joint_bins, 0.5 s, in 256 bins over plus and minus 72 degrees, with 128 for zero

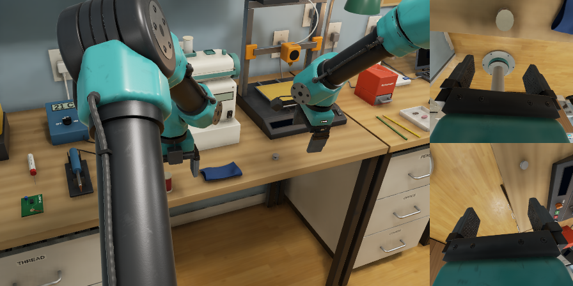R joints -1 41 100 -39 34 -56, 697 -286 149, 20 -1 -98, 98 -7 20, 94. L joints -17 53 92 -28 45 38, 679 76 107, 0 0 -100, -1 -100 0, 94. Camera -64 214 699, 79 -26 -56, -29 -96 3

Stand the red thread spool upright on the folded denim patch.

128 128 128 128 128 128 255 131 138 113 129 131 122 152
